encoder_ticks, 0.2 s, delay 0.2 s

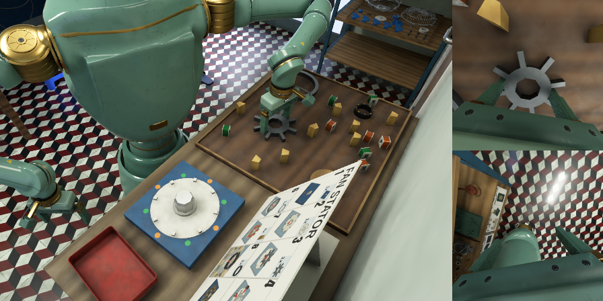R joints 75 82 -122 132 -158 63 -98, 247 -350 664, 0 0 -100, -50 -87 0, 110. L joints 101 81 -101 140 110 -98 101, 346 311 843, 0 0 -100, 18 -98 0, 85. Torso joints 228. Base. Camera 863 -155 1491, -57 33 -75, 48 88 1
2902,2985,663,3555,252,2764,930,110,3192,2965,904,3645,3296,929,3195,85,228,0,0,2048

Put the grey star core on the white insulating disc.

2902,2985,663,3555,252,2763,931,110,3234,2971,932,3655,3378,875,3216,76,228,0,0,2048
